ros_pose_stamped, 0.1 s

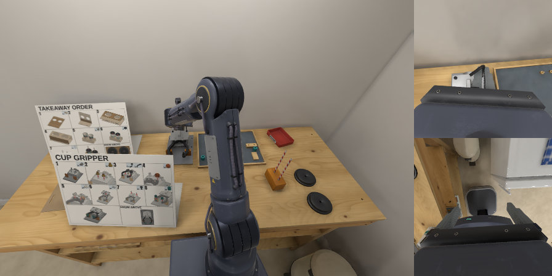R 373 -49 254, 0 0 -100, 0 -100 0, 110. L -67 755 137, 16 69 -71, 98 -22 0, 4. Base. Head 84 45. Camera -21 83 685, 7 70 -71, 99 -11 0
right_pose: {position: {x: 0.3731, y: -0.0492, z: 0.2541}, orientation: {x: 1.000, y: 0.000, z: -0.001, w: 0.001}}
right_gripper: {position: 0.1100}
left_pose: {position: {x: -0.0672, y: 0.7548, z: 0.1373}, orientation: {x: -0.720, y: -0.579, z: -0.301, w: 0.238}}
left_gripper: {position: 0.0044}
base: {forward: 0.0000, left: 0.0000, turn_left: 0.000}
head: {pan: 1.464, tilt: 0.784}

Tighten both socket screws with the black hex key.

right_pose: {position: {x: 0.3731, y: -0.0492, z: 0.2540}, orientation: {x: 1.000, y: 0.000, z: 0.000, w: 0.000}}
left_pose: {position: {x: -0.0680, y: 0.7551, z: 0.1363}, orientation: {x: -0.725, y: -0.572, z: -0.302, w: 0.235}}
left_gripper: {position: 0.0002}
